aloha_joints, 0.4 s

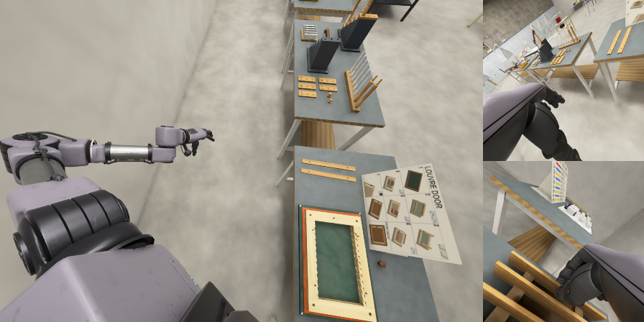R joints -30 39 44 23 -51 134, -88 -728 23, -5 -3 -100, -82 -57 6, 3, tips 15 36 125, 21 54 126, 5 54 126, -11 40 66, -27 38 60. L joints -44 71 122 14 -35 59, 361 437 260, 0 0 -100, -100 0 0, 96, tips 15 12 123, 26 -105 124, 5 -106 125, -16 -106 122, -40 -102 103. Torso joints 743. Base. Camera 204 40 954, 30 27 -92, 67 -74 0
[-0.773, 1.238, 2.121, 0.251, -0.615, 1.028, 1.00, 0.015, 0.012, 0.123, 0.026, -0.105, 0.124, 0.005, -0.106, 0.125, -0.016, -0.106, 0.122, -0.040, -0.102, 0.103, -0.530, 0.684, 0.766, 0.397, -0.888, 2.343, 0.03, 0.015, 0.036, 0.125, 0.021, 0.054, 0.126, 0.005, 0.054, 0.126, -0.011, 0.040, 0.066, -0.027, 0.038, 0.060, 0.743, 0.000, 0.000, 0.000]

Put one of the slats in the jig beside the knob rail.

[-0.772, 1.237, 2.121, 0.252, -0.616, 1.027, 1.00, 0.015, 0.012, 0.123, 0.026, -0.105, 0.124, 0.005, -0.106, 0.125, -0.016, -0.106, 0.122, -0.040, -0.102, 0.103, -0.542, 0.688, 0.783, 0.401, -0.893, 2.350, 0.00, 0.019, 0.068, 0.110, 0.020, 0.038, 0.119, 0.005, 0.040, 0.117, -0.011, 0.040, 0.062, -0.027, 0.038, 0.057, 0.743, 0.000, 0.000, 0.000]
